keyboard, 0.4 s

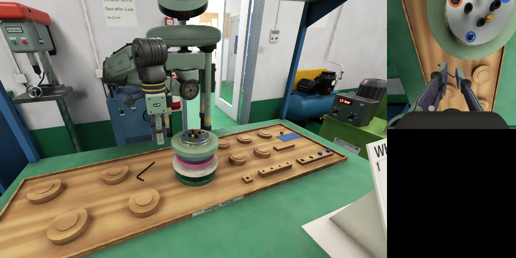R -111 273 482, 0 100 0, 27 0 -96, 18. Base. Camera 418, -1 45 89, 100 1 0

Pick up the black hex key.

> a48 f61 w3 q32
